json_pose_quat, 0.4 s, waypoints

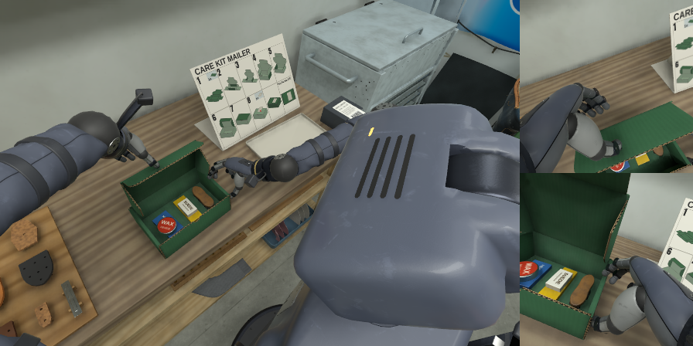R 495 -126 895, 25 41 -88, 96 -2 27, 66, tips 13 8 124, 27 92 125, 6 87 125, -9 41 65, -21 39 58. L 571 27 1083, -10 -37 -92, -100 3 9, 54, tips 15 -12 124, 21 -81 125, 4 -81 125, -12 -83 122, -28 -84 109. Base. Camera 83 173 1578, 42 -47 -78, -72 -70 4
{"right": {"position": [0.495, -0.126, 0.895], "rotation": [0.051, -0.674, -0.697, -0.242], "gripper": 0.066, "thumb": [0.013, 0.008, 0.124], "index": [0.027, 0.092, 0.125], "middle": [0.006, 0.087, 0.125], "ring": [-0.009, 0.041, 0.065], "little": [-0.021, 0.039, 0.058]}, "left": {"position": [0.571, 0.027, 1.083], "rotation": [0.169, 0.691, -0.696, 0.100], "gripper": 0.054, "thumb": [0.015, -0.012, 0.124], "index": [0.021, -0.081, 0.125], "middle": [0.004, -0.081, 0.125], "ring": [-0.012, -0.083, 0.122], "little": [-0.028, -0.084, 0.109]}, "base": [0.000, 0.000, 0.000]}

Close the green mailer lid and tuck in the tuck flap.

{"right": {"position": [0.496, -0.127, 0.884], "rotation": [0.062, -0.681, -0.694, -0.226], "gripper": 0.065, "thumb": [0.016, 0.007, 0.124], "index": [0.024, 0.086, 0.125], "middle": [0.006, 0.086, 0.126], "ring": [-0.010, 0.041, 0.065]}, "left": {"position": [0.522, 0.022, 1.049], "rotation": [0.125, 0.683, -0.705, 0.142], "gripper": 0.055, "index": [0.021, -0.082, 0.125], "middle": [0.004, -0.082, 0.125]}}
